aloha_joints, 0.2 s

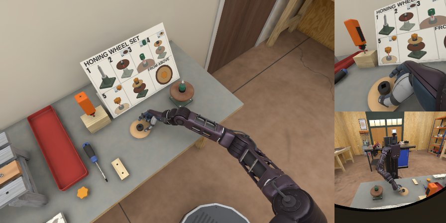R joints 37 36 -26 77 59 -40 50, 650 -196 35, 31 74 -60, 92 -39 -1, 33, tips 13 9 105, 13 71 106, 5 37 62, -8 34 56, -17 32 50. Torso joints 530. Base. Camera 317 49 846, 30 -39 -87, -80 -60 -1
[0.637, 0.627, -0.461, 1.350, 1.024, -0.698, 0.868, 0.41, 0.013, 0.009, 0.105, 0.013, 0.071, 0.106, 0.005, 0.037, 0.062, -0.008, 0.034, 0.056, -0.017, 0.032, 0.050, 0.530, 0.000, 0.000, 0.000]

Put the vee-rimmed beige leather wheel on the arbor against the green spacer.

[0.641, 0.589, -0.475, 1.322, 0.977, -0.680, 0.880, 0.35, 0.013, 0.011, 0.105, 0.013, 0.068, 0.106, 0.005, 0.037, 0.062, -0.008, 0.034, 0.056, -0.018, 0.033, 0.049, 0.530, 0.000, 0.000, 0.000]
